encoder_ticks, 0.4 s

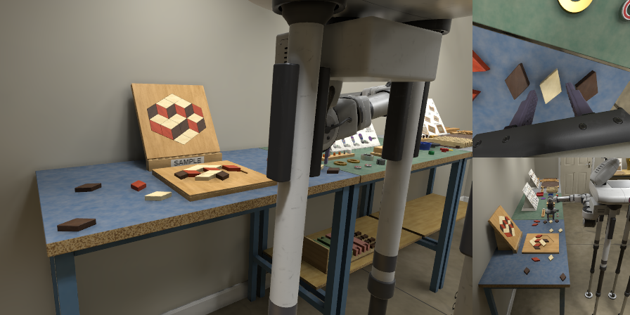R joints 97 101 -96 91 -79 84 54, 582 -433 37, 0 0 -100, -87 -49 -1, 52. Torso joints 626. Base. Camera -232 492 300, 81 -54 -21, -55 -84 2
3156,3198,956,3089,1152,3000,2657,52,626,0,0,2048

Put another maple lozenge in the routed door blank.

3155,3186,943,3091,1139,2986,2659,45,626,0,0,2048
